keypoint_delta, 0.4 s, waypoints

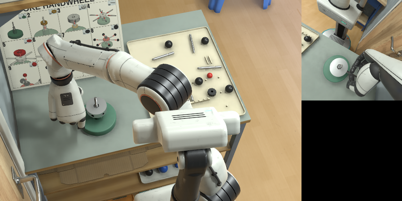R -197 1357 835, -3 92 40, 17 40 -90, 0, tips 25 54 154, 27 78 156, 9 64 92, -15 60 81, -31 58 74. Base. Camera 2333, 3 84 54, 100 -3 0

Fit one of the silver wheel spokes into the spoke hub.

R511500504502499503503502494t500503498i501496498m500499500r500500500l501500501 B500500500
